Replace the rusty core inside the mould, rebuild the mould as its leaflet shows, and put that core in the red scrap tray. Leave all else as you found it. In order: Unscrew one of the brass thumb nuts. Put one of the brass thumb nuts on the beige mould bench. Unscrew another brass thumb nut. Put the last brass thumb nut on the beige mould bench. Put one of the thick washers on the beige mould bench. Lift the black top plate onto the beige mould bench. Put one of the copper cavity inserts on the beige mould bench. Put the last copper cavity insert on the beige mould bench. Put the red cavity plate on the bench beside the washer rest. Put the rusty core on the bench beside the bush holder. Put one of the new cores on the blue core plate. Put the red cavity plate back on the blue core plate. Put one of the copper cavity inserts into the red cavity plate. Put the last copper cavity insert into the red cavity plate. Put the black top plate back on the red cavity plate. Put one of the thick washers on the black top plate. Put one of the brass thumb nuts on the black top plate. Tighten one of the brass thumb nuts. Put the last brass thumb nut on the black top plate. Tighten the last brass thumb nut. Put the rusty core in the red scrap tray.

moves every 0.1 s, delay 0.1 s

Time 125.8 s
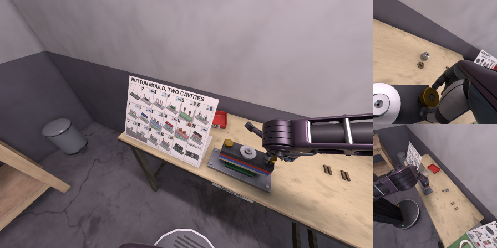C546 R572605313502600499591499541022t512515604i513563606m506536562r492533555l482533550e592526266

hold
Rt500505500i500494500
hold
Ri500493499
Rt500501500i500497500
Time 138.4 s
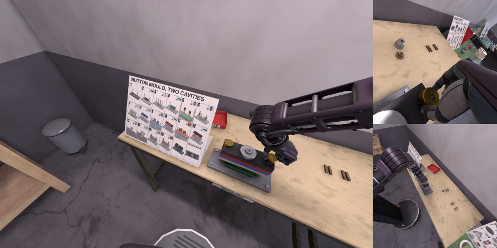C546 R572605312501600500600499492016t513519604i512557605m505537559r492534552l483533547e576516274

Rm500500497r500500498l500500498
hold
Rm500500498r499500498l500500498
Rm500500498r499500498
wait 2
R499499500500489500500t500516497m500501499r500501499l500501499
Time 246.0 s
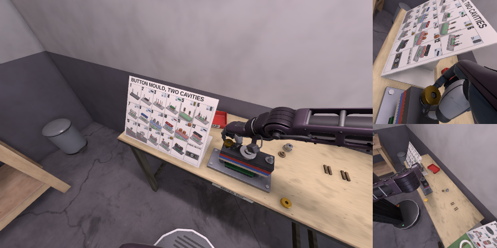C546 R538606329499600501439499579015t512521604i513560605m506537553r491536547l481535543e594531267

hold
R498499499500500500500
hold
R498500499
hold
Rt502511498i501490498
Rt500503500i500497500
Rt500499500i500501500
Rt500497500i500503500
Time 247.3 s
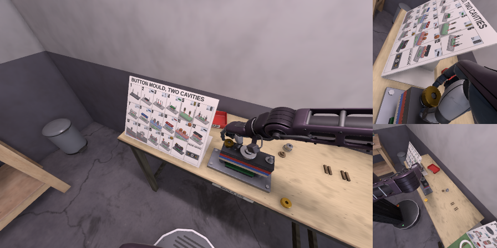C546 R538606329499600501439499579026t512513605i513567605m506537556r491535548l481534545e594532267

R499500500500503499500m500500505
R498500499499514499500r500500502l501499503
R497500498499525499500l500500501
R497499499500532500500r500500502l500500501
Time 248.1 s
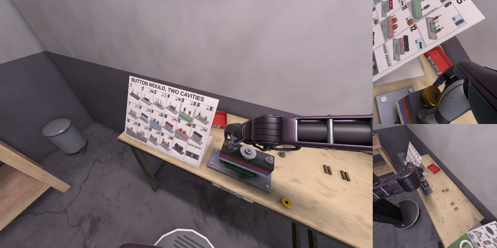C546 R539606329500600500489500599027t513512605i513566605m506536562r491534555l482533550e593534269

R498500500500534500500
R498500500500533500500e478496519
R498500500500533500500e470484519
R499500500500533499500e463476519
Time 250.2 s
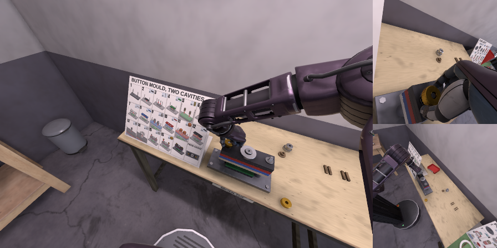C546 R540606328500600500597500522018t513519605i513562605m506536563r491534555l482533550e558524288

Rt500505499i501494499m500500499
Rt500508498i501490498m500500497r500500497l501500498
Rt500506499i500492499
Rt501506499i501493499m500500497l501500498
Rt501507499i501493499m500500497r500500498l500500498
Rr500500498l500500498
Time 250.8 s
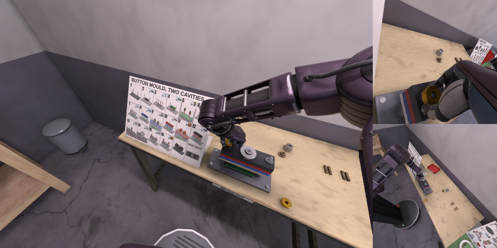C546 R540606328500600500597500522016t513520605i513560605m506536559r492534553l483533548e558524288

Ri501492498m500500497r500500498l500500498
Rt501508498r500500498l500500498
Rm500500498r500500498
R499499499500494500500i501491499m500501498r500501498l500501498
R499499500500484500500t501509498
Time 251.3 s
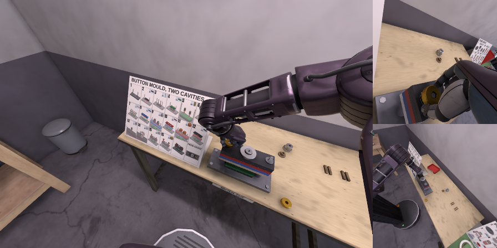C546 R540606328500600500597500523016t513520604i513560605m506536555r492534549l482533545e558524288

R499499499500476500500r500501499e508490492
R499499499500473500500m500501499r500501499l500501499
R499499499500473500500
R499500499500473500500t499506499i501493499r500501499
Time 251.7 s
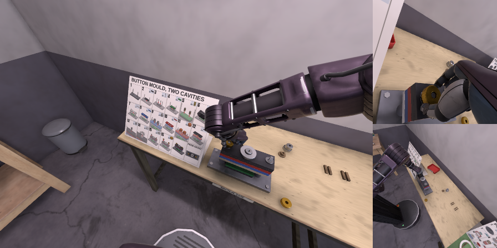C546 R540606328500600500586500551016t514521604i513560606m506538553r492535548l482534543e561521285

R499500499500472500500m500500501r500501500l500500501
R499500499500472500500t498506499e524503490
R499500499500472500500m500499501e532512490
R499500500500473500500e536517489
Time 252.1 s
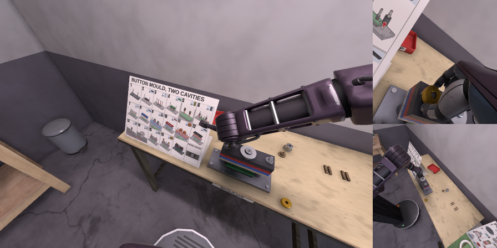C546 R540606328500600500562500578016t514521604i513561606m506538554r492536548l482535544e568520282

R499500500500473500500
R499500499500473500500t499507498i501491498
R498499499500473500500t499509498i501490498m500500499
R498499500500473501500t499505499i501493499
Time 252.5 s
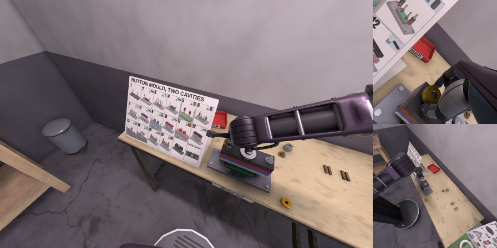C546 R539606329500600500530500595015t513521604i512560606m506537554r492536548l482535544e579525277

R499499500500473501500i501493498
R499499499500473500500m500500501e519507486
R499499499500473500500
R499500500500472500500r500500501e518511488
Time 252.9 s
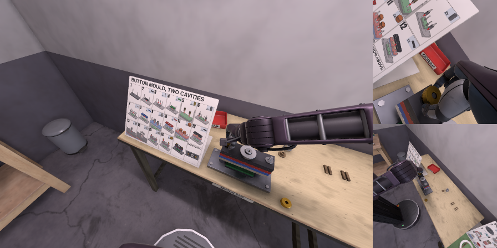C546 R539606329500600500495500600016t513521604i512560605m506537554r492536548l482535544e586525272

R499500500500472500500e517512490
R499500499500472500500e515514491
R499500499500473500500e511510493
R499500499500473500500
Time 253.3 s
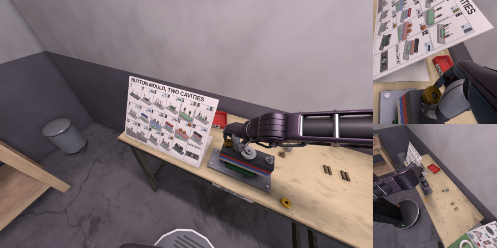C546 R538606329500600500459500591016t513521604i512560605m506537555r492536549l482535544e592529268

R498499500500479500500t499506499i501492499
R498499500501488500500t500505499
hold
R499500499i502494499
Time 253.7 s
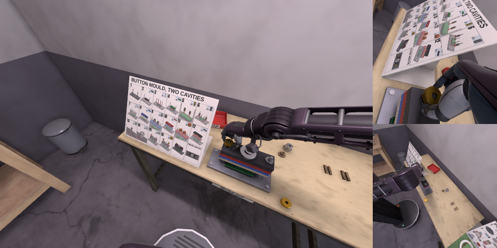C546 R538606329499600500439500580016t513520605i512560605m506537555r492536549l482535544e593530267

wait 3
Rt500504499i500495499
Rt500501500i500499500
Rt500499500i500501500
Rt500496500i500503500
Rt500493500i500505500
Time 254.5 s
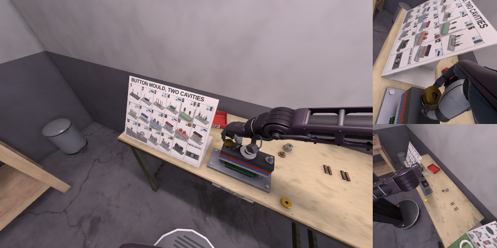C546 R538606329500600500439500579017t513519605i513561605m506537555r492536549l482535544e593530267

Rt500493500i500506500m500499504r500500502l501499502
Ri500503500m500500505r500497503l500499502
Rt500498500m500500505r500498503
R499500500500503500500m500500504r500500503l501498503
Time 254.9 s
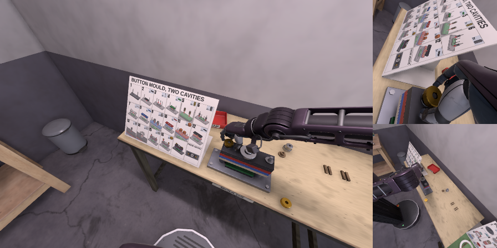C546 R538606329500600500439500579027t512512605i513567605m506536558r492535551l482534546e593530267

R499500500499513500500r500501503e504508499
R498500499499525500500r500500502
R499499500500532500500l500500501
R499498501501534499500r500499501
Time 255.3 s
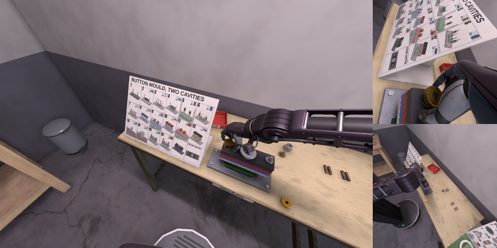C546 R539606329499600499452501588027t512512605i513567605m506536562r492534554l483532548e594532267

R498498501501534499500
R498499500500534500500l500501501
R498500499500534500500
R499500499500534500500e482497518
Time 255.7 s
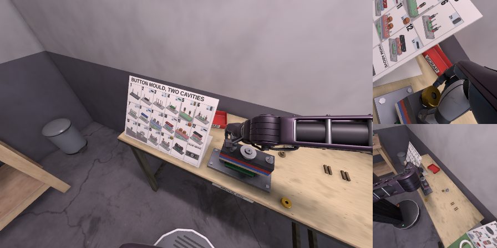C546 R539606329500600500495500600027t512512605i513567605m506536562r492533555l482532549e592535270

R498500499500534500500e476491519
R498499500500533500500e468481519
R497500500500533499500e461473519
R498499500500534499500e458473517
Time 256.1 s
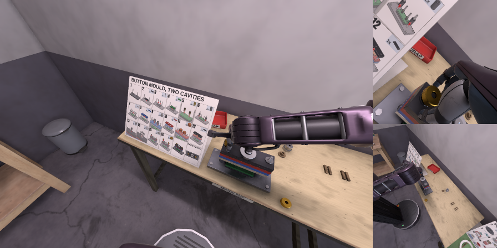C546 R539606329499600500538500592027t512512605i513567605m506536562r492533555l482533550e584532277

R498500499500534499500e459478515
R499500499500534500500e459482513
R499499500500533500500e461484511
R499499500500533499500e466491510
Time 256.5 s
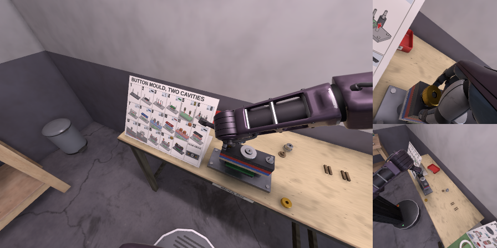C546 R539606328499600500574500567027t512512605i513567605m506536562r492533555l482533550e569523283

R499499500500533499500e478504510
R499499500500531500500
R500500499500520500500
hold
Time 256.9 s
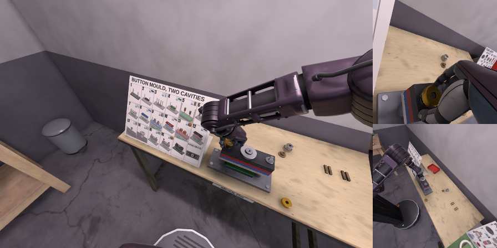C546 R540605328500600501596500529027t512512605i513567605m506536562r492533555l482533550e560523287

R499500499
Rt500505500i500495500
hold
Rt500505500i500495500
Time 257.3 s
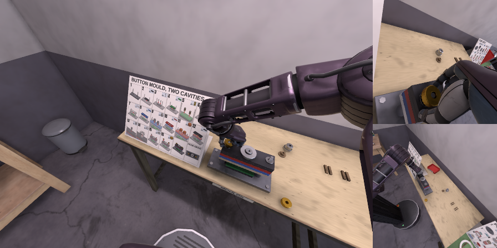C546 R540606328500600500598500522026t512513605i513565605m506536562r492533555l482533550e559524288

Rt500504500i500495500
Rt500504500i500495500
Rt500504500i500499500
Rt500505500
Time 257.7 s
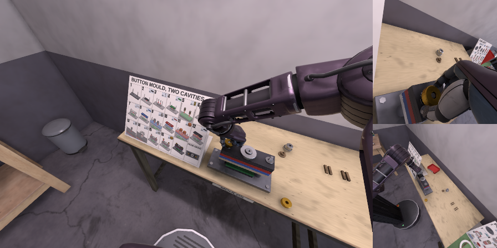C546 R540606328500600500597500522018t513518605i513560606m506536562r492533555l482533550e559524288

Rt500503499i500494499
Rt500508498i501488497m500500499r500501499l500500499
Rt501513496i502482495m500500497r500500497l500500498
Rt501514496
Rm500500497r500500498l501500498
Rm500500497r500500498l501500498
Rr500500498
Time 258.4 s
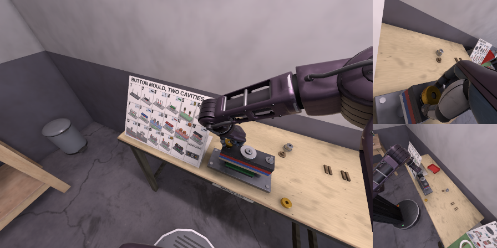C546 R540606328500600500597500522015t513520604i512559605m506536558r492534552l483533547e558524288

Rm500500497r500500498l500500498
hold
R499499499500494500500m500500498r500500498l500500498
R498499499500484500500
R499499499500476500500m500501498r499501498l500501499e507489492
R499499499500473500500
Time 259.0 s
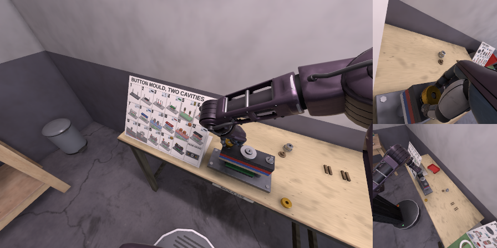C546 R540606328500600500595500530015t513521604i512559605m506537554r492533549l483533544e560523287

R499499499500472500500
R498499499500472500500
R498500499500473500500t500514497r500501499l500501499
R498500499500473500500e524503491
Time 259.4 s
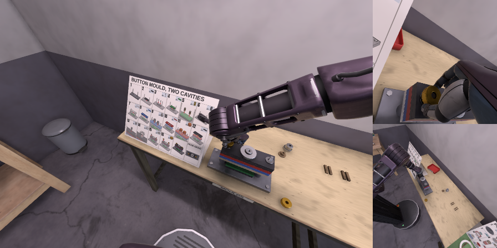C546 R540606328500600500578500562015t513521604i512559605m506537553r491534548l482534544e564520283

R498499499500473500500e533512490
R498499499500472500500e537517489
R499500499500472500500
R499500499500473500500
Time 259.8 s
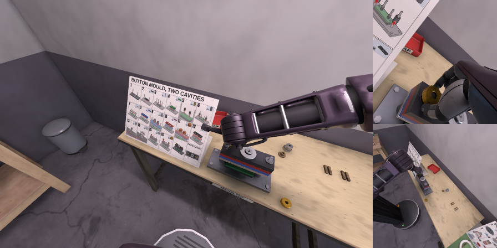C546 R539606328500600500551500586015t513521604i512559605m506537553r491535547l482535543e575523280

R498500499500473500500
R498500499500473500500
R498500499500473501500
R498499499500473501500e519507486
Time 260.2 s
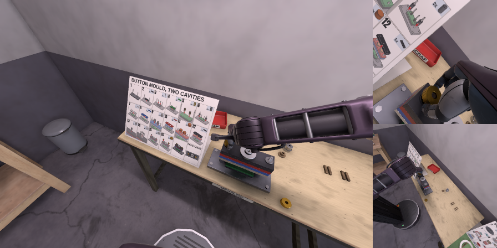C546 R539606329500600500517500599015t513521604i512559605m506537553r492535547l482535543e583525275

R498499499500473500500e518509487
R498500499500472500500e518511488
R498500499500473500500e516511490
R498500499500473500500e514512491
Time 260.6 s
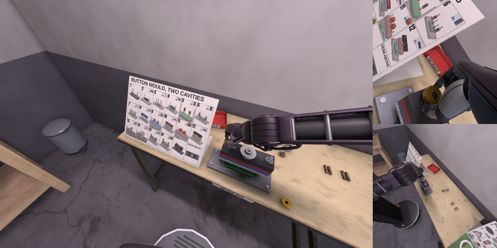C546 R539606329500600500481500598015t512521604i512559605m506537553r492535547l482535543e589527270

R498500499500472500500e510510493
R498500499500472500500
R498499499500478500500
hold
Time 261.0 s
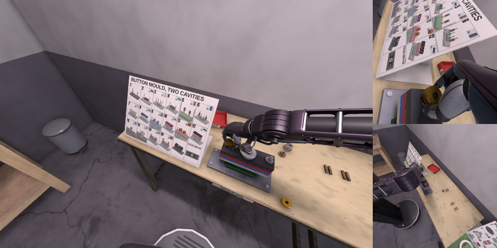C546 R538606329500600499447500585015t511521604i512559605m506537553r492535547l482535543e593530267

hold
hold
R498500499500500500500
hold
hold
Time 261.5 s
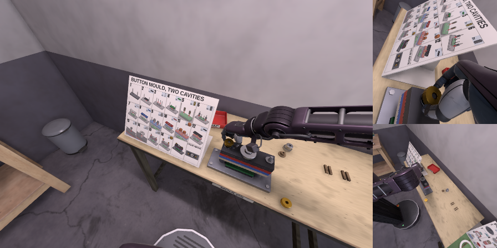C546 R538606329500600500439500579015t511521604i512559605m506537553r492535547l482535543e593530267

Rt501510498i502488498r500501500
Rt500503499i500497499r500501500
Rt500499500i500501500r500499500
Rt500497500i500503500r500499500
Rt500494500i500505500
Rt501492500i500507500m500499504r500499502l500498502
Rt501495500i500504500m500500505r500499505l500498504
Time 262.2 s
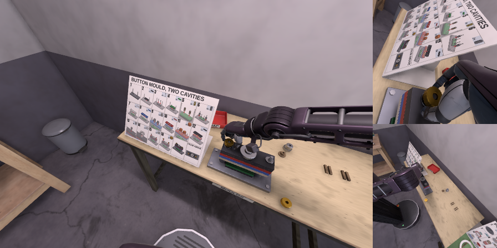C546 R538606329500600500439500579023t511516604i512564605m506537553r492535547l482535543e593530267

Ri501502500m499500506
R499500500500503500500m499500505e502502500
R499500499500513500500m500500504r500500502l501500501e505508499
R499500499500525500500m500500503l501500501
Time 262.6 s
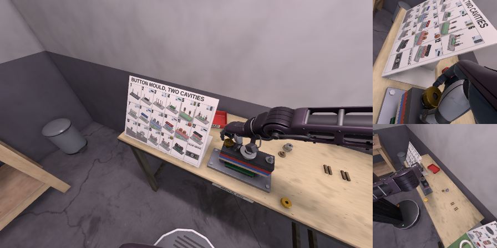C546 R538606329499600500441500581027t512512604i513567605m505537560r492534552l482533547e593531267

R500500500500532500500r500500502l500500501
R499499501501534500500r500500502l500500501
R498499501501534500500l500500501
R498499500500534499500r500500501l500500501
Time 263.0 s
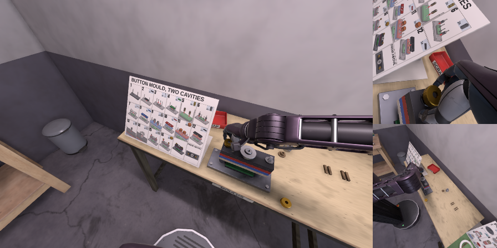C546 R539606329499600500478500597028t512512604i513567605m505537562r492534554l482533548e594535268

R499500500500534500500r500500501l500500502
R498500500500534500500e480495518
R498499500500534500500e475490519
R498499499500533499500e468480519
